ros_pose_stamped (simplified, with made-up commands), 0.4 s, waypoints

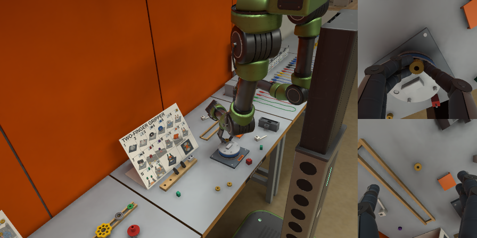R 438 -346 936, -1 0 -100, -87 50 0, 126, tips 0 -75 145, 12 74 146, -12 74 146. L 373 -90 874, 1 0 -100, -62 -78 -1, 16, tips 0 18 145, 12 -15 146, -12 -16 146. Base. Camera -293 983 1883, 57 -60 -56, -76 -64 -10
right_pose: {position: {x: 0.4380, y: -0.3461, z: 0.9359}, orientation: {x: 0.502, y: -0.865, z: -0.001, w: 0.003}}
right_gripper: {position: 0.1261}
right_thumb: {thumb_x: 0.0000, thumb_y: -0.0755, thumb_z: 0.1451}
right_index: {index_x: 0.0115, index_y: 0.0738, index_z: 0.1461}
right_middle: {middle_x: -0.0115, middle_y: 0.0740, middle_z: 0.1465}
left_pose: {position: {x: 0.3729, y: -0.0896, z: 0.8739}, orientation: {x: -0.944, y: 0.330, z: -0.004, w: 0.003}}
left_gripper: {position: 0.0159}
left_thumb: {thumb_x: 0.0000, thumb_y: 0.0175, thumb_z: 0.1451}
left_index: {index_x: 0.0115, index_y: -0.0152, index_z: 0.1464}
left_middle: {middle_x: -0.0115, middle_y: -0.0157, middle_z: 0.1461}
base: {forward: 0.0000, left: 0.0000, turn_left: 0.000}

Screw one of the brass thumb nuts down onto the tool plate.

right_pose: {position: {x: 0.4378, y: -0.3459, z: 0.9361}, orientation: {x: 0.502, y: -0.865, z: -0.001, w: 0.003}}
right_thumb: {thumb_x: 0.0000, thumb_y: -0.0754, thumb_z: 0.1451}
right_index: {index_x: 0.0115, index_y: 0.0747, index_z: 0.1461}
right_middle: {middle_x: -0.0115, middle_y: 0.0736, middle_z: 0.1466}
left_pose: {position: {x: 0.3712, y: -0.0883, z: 0.8741}, orientation: {x: -0.640, y: 0.768, z: -0.001, w: -0.002}}
left_gripper: {position: 0.0008}
left_thumb: {thumb_x: 0.0000, thumb_y: 0.0097, thumb_z: 0.1422}
left_index: {index_x: 0.0115, index_y: -0.0094, index_z: 0.1445}
left_middle: {middle_x: -0.0115, middle_y: -0.0108, middle_z: 0.1451}
base: {forward: 0.0000, left: 0.0001, turn_left: 0.000}
